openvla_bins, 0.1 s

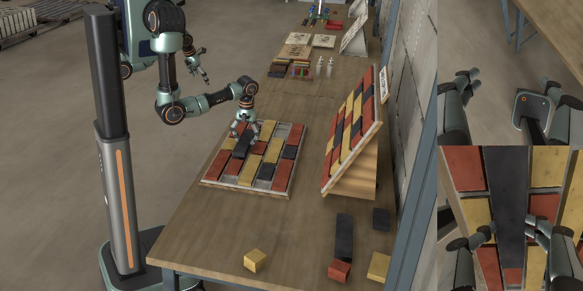R 109 -24 1875, -1 88 48, 96 14 -24, 44, tips 0 -30 145, 12 30 146, -12 30 146. L -89 -336 2247, 30 66 69, 55 47 -69, 102, tips 0 60 146, 12 -59 147, -12 -59 147. Base. Camera 1791, 0 -88 -48

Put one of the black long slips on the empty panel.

128 128 128 128 128 128 58 128 128 128 128 128 128 128 128 128 128 128 128 128 128 128 206 128 128 128 128 128 128 128 128 128 128 128 128
